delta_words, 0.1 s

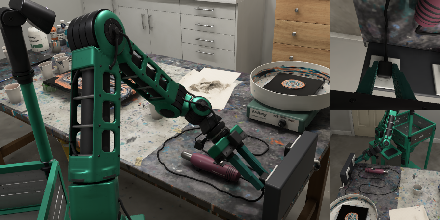R 231 680 773, 62 62 -48, 61 0 79, 35. Camera 771, -3 48 87, 100 7 0

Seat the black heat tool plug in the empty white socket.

R right 8 near 6 tipaway 0 close 10
